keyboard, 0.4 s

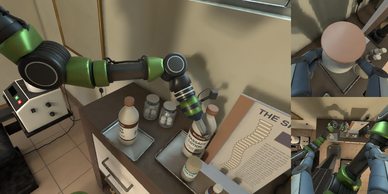R 14 -211 183, 19 94 28, 83 0 -55, 126, tips 0 -75 146, 12 74 147, -12 74 147. L 241 392 348, 61 79 2, 2 0 -100, 68, tips 0 42 145, 12 -43 147, -12 -43 147. Camera 1481, 6 63 78, 100 -10 0

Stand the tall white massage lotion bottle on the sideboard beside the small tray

L> a2 r12 w2 x15
